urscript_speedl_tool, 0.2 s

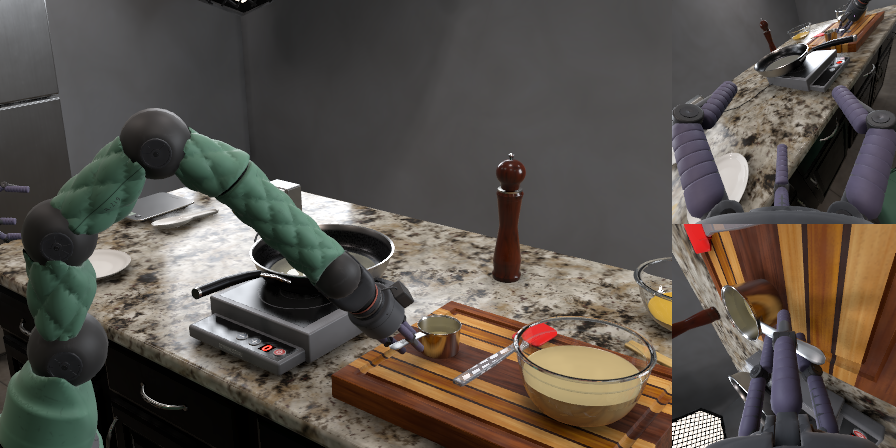R 108 691 1280, 51 74 44, -16 58 -80, 27. L -661 533 1578, 100 7 4, 5 -14 -99, 102. Camera 784, -1 34 94, 100 3 0

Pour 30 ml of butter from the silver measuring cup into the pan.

speedl(in_tool([-0.002, -0.001, 0.002, 0.00, 0.00, 0.00]), a=5) # right
rq_move(255) # right
speedl(in_tool([0.000, 0.000, 0.000, 0.00, 0.00, 0.00]), a=5) # left
rq_move(0) # left
